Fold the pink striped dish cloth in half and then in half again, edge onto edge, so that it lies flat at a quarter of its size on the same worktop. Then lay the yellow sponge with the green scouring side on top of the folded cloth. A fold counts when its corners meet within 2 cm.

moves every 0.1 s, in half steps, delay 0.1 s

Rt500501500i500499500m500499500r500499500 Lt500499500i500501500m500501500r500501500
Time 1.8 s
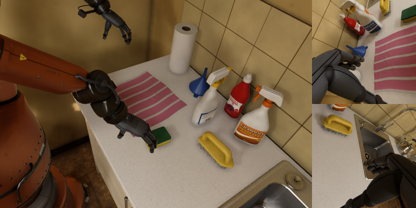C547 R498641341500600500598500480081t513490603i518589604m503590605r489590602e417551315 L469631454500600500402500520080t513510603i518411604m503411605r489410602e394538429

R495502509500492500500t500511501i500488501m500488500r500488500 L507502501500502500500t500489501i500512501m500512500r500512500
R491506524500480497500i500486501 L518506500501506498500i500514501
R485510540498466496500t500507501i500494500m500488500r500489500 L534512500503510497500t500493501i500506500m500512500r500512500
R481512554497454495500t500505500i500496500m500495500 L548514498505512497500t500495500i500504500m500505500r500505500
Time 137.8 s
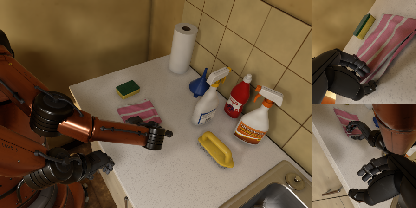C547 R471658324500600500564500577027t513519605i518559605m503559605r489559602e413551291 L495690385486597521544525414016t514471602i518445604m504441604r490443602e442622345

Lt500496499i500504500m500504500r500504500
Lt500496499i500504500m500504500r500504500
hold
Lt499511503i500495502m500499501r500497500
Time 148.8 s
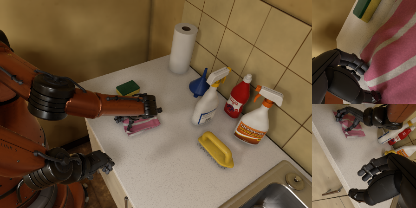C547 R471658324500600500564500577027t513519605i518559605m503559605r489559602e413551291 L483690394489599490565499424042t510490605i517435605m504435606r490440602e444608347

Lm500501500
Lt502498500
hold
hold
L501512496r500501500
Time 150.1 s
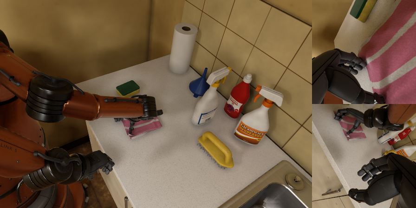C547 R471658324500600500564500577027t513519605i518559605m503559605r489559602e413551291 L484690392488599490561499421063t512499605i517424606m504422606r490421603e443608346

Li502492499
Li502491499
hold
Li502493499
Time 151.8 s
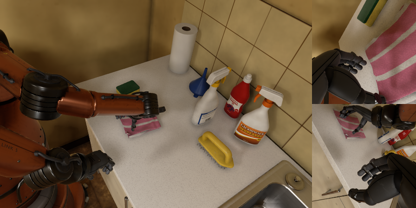C547 R471658324500600500564500577027t513519605i518559605m503559605r489559602e413551291 L486683390490599492561500421066t513500604i518421605m504421606r490421602e442604344

Lt500498500i500501500m500501500r500501500
L497500495501504498500t500487500i500511500m500512500r500511500
L494502485503510497500
L493506474504516495500t500488500i500511500m500512500r500511500
L491510467505522494500t500489500i500512500m500512500r500512500
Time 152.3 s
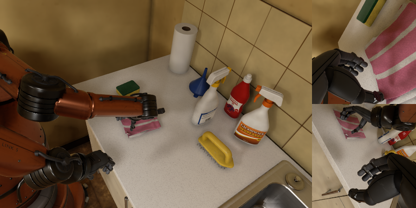C547 R471658324500600500564500577027t513519605i518559605m503559605r489559602e413551291 L486683388491599494558500419049t513491605i518430606m504430606r490429602e440604342

L490514471507524495500t500499500i500501500m500501500r500506500
L491516480505520497500t500494499i500504499m500502499r500506500
L493512489503512497500t500497500i500504500m500504500r500503500
Lm500506500
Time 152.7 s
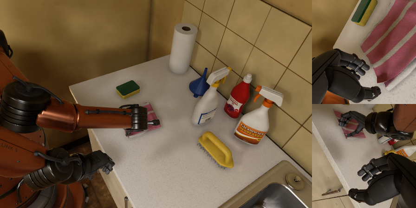C547 R471658324500600500564500577027t513519605i518559605m503559605r489559602e413551291 L484686383494600499544501410035t513484604i518436605m504436606r490438602e433606335

Lt500501500i499500500m500501500
Lt500494499i500504499m500502499
Lt500499500i500502500
L508500499503500503500t500495499i500505499m500503499
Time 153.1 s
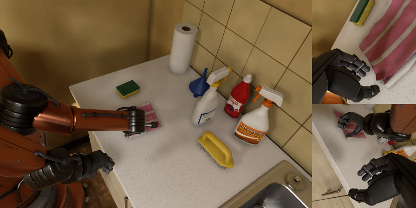C547 R471658324500600500564500577027t513519605i518559605m503559605r489559602e413551291 L484687382495600499543501410025t513479604i518442605m504441605r490441602e432606334

L523504498511500506500t501491498i500506499m500504499
L526508503511500506500t500501500i500499500m500500501
L519510508503500503500
L508508512498500499500m500498501
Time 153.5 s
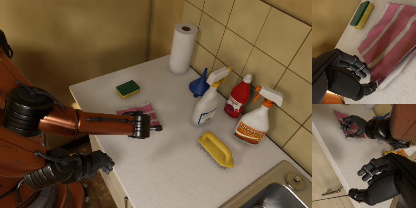C547 R471658324500600500564500577027t513519605i518559605m503559605r489559602e413551291 L487687382492600504542508410016t513474603i518446604m504444605r490441602e435610337

L497508516497500497500e502504501
L494506513497500497500e497504497
hold
hold
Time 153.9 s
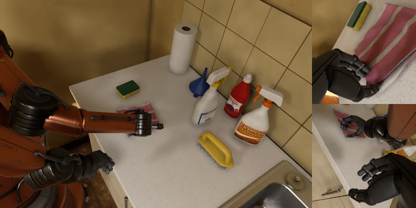C547 R471658324500600500564500577027t513519605i518559605m503559605r489559602e413551291 L488689385493600503542505410024t513479604i518443605m504442606r490441602e436611338

L500500497m500501499r500505500
L502500494t501492499i500504499m500503499r500507500
L504500493t501484496i500508498m500505498
L502502494t502480494i499511497m500506498
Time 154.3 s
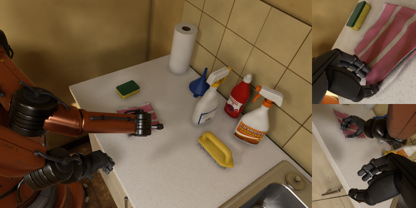C547 R471658324500600500564500577027t513519605i518559605m503559605r489559602e413551291 L488689384493600503542505410022t513478604i518443605m504443605r490445603e436611338

L502500494t501485495i499509498m500506499r500502500
L502500494t501491497i500506499r500503500
L504498495i500506499m500504500r500503500
L503498497t501492497i500507498m500504499r500503500
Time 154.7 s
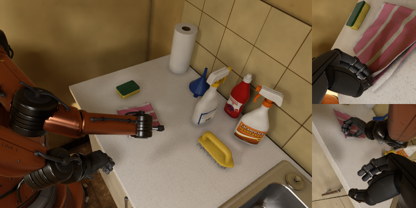C547 R471658324500600500564500577027t513519605i518559605m503559605r489559602e413551291 L489690383493600503543506410000t514463601i517451604m504450604r490450603e436612338

Lt501491497i500508498m500504499r500503500
L500498500t501490496m500504499r500503500
Li500509497r500503500
Lt500489495m500504499r500503500
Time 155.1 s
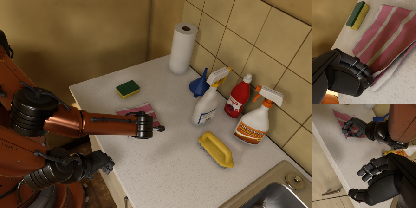C547 R471658324500600500564500577027t513519605i518559605m503559605r489559602e413551291 L489689383493600503542505410000t514463601i518452604m503452604r490453603e436612338

Li499510496m500504499
Lt500488495
hold
L501496498m500504499
L501490496r500501500
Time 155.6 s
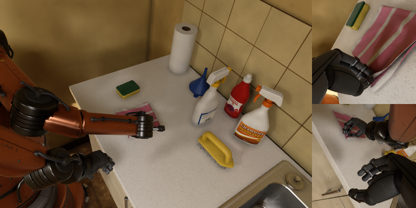C547 R471658324500600500564500577027t513519605i518559605m503559605r489559602e413551291 L490689383493600503542505410000t514463602i518452604m503454604r490456603e436612338

L504488493
L505490488t501488495i499511496
L505494488
L506498489t501487495
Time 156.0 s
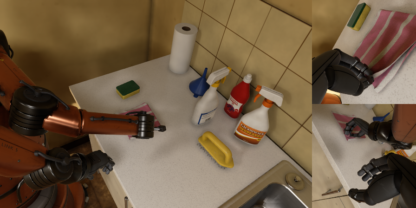C547 R471658324500600500564500577027t513519605i518559605m503559605r489559602e413551291 L490687381493600503543505410000t514463602i517451605m503456604r490456603e436611338

L505502491i500512496m501503499r500501500
hold
Lt501487494r500502500
Li499513495m500504498
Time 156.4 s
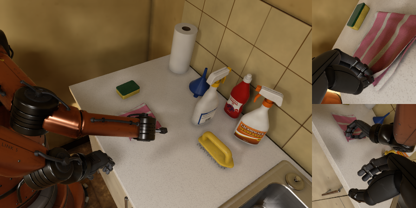C547 R471658324500600500564500577027t513519605i518559605m503559605r489559602e413551291 L491687379493600503543505410000t515463602i519451605m504456604r490458603e436611338

Lt500486493
L500500497
L502500494
L505500491t500487494i498512495m500501499r500499500
L507500488t499496498i498505498m500497501r499495500
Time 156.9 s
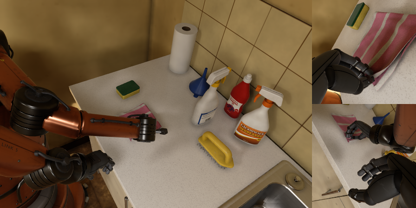C547 R471658324500600500564500577027t513519605i518559605m503559605r489559602e413551291 L492688378493600503542505410000t515463602i519451605m503457603r490458603e436611338

L507494488t498508502i499498500m500491502r500489500
L506486489t498513502i500494500m500489502r500491500
L503470497t498518502i500489500m500486501r500490500
L497448503t499512501i500491500m500491500r500492500
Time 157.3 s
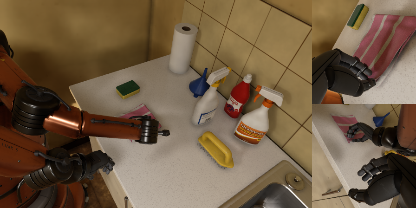C547 R471658324500600500564500577027t513519605i518559605m503559605r489559602e413551291 L493686376493600503542505410010t513471604i518448605m503448605r490449602e437611339

L495444503r500493500
L496470502
L499492502
hold
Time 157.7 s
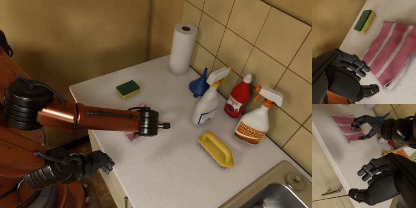C547 R471658324500600500564500577027t513519605i518559605m503559605r489559602e413551291 L492677377493600503543505410027t512480605i518441605m503441605r489441603e435605337

hold
L494494508501514498500
L484490516504528495500
L478488523505540491500e446486455
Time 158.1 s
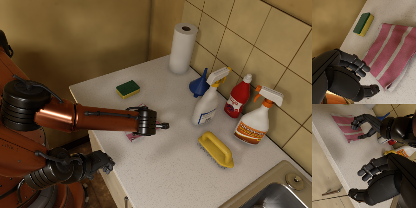C547 R471658324500600500564500577027t513519605i518559605m503559605r489559602e413551291 L491676378495600504533506406027t512481605i518441605m503441605r490441603e432603334

L476490529506550489500
L472492534508554491500
L472494537508554491500
L474496538507554488500
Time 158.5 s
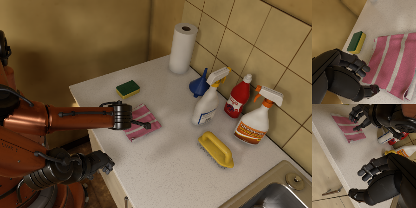C547 R471658324500600500564500577027t513519605i518559605m503559605r489559602e413551291 L486675386505599509495509401027t512481605i518441605m503441605r490441603e419598326

L475496539507556488500
L477496541508554491500
L480498543508554491500
L480500546509556489500
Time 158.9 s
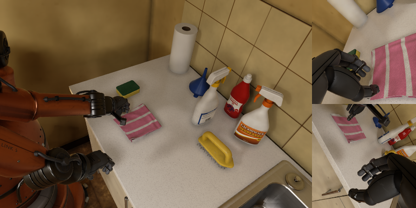C547 R471658324500600500564500577027t513519605i518559605m503559605r489559602e413551291 L481674395516598510456516411027t512481605i518441605m503441605r490441603e417584329

L480500543507556488500
L478500542507554488500e568462577
L480502540507554488500e569496567
L481502539505556488500e573524563
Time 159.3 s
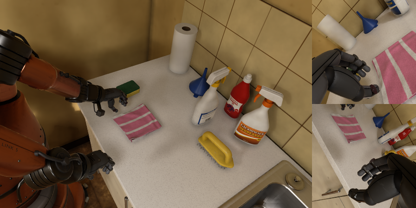C547 R471658324500600500564500577027t513519605i518559605m503559605r489559602e413551291 L477675404527596507426526438027t512481605i518441605m503441605r490441603e432575345

L482502540505556488500
L483504543506556489500
L481506544506554489500
L483508546506554489500
